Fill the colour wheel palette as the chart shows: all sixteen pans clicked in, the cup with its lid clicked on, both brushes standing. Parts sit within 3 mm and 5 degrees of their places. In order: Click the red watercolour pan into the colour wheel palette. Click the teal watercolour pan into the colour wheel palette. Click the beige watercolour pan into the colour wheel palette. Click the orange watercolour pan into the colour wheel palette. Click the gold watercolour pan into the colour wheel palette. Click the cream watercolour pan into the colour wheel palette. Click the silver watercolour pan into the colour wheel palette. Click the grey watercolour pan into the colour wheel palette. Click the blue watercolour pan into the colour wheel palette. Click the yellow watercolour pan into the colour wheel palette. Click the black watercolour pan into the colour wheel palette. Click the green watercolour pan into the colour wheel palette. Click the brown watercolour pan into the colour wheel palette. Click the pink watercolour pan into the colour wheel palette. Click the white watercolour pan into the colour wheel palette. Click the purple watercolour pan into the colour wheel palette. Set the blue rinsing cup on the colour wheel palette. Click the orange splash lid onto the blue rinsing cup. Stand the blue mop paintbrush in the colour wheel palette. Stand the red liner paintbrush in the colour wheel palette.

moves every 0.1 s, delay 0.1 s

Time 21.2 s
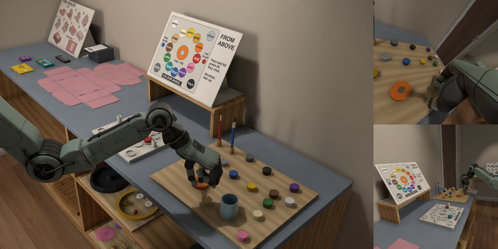C531 R517686476503600499598496483022t520527649i520585650m508552589r487549580e404659464

R504508497
hold
hold
hold
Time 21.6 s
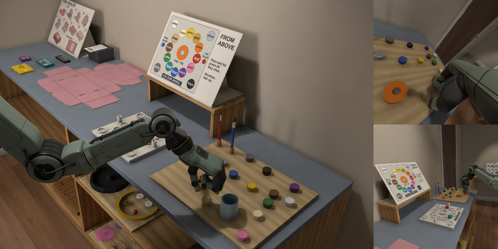C531 R519689474504600499598496482022t520527649i520585650m508552589r487549580e405658463

hold
R500511501
R499522502
R498525501
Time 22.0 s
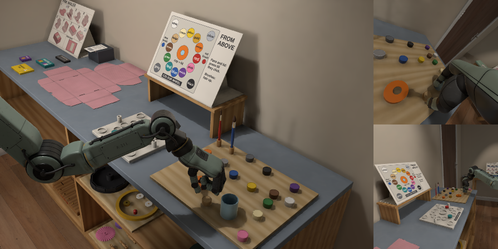C531 R518692475504600499598496482022t520527649i520585650m508552589r487549580e405659463

R499520500t499502500
R500513500t499505500i500496500
R500506500i501492500
R500502500t500505500i500496500
